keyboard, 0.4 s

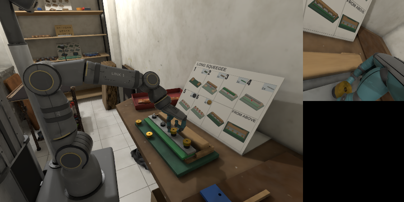R 82 355 507, -1 100 -1, 90 0 -44, 18, tips 12 7 105, 16 39 100, 5 38 52. Base. Camera 1280, -2 40 91, 100 5 0

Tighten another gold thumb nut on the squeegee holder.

> a2 w2 x16
